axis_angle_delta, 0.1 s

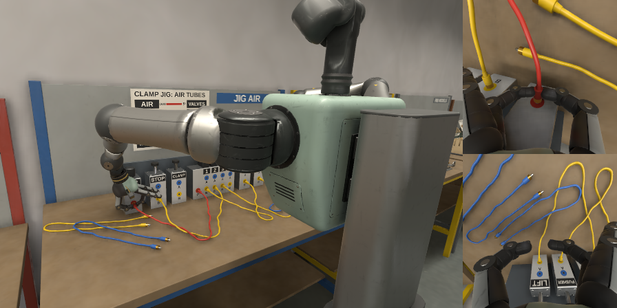R 505 -358 179, 7 0 -100, -1 100 0, 24, tips 0 -22 129, 23 101 130, 0 20 131, -23 101 131. L 708 294 36, 15 -34 -93, 6 94 -33, 6, tips 0 10 127, 23 -103 129, 0 -14 129, -23 -104 128. Base. Camera -331 537 527, 80 -54 -25, -55 -83 4

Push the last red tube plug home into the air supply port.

right position: -0.1 0.0 0.0; rotation: 0.16 -0.98 0.07 0.1; gripper: 2.4; thumb: 0.0 0.0 0.0; index: 0.0 0.2 -0.1; middle: 0.0 0.0 0.0; ring: 0.0 0.2 -0.1
left position: 0.5 0.0 0.2; rotation: 0.62 0.78 0.02 0.6; gripper: 0.0; thumb: 0.0 -1.5 -1.1; index: 0.0 0.0 0.0; middle: 0.0 2.7 -2.0; ring: 0.0 0.0 0.0
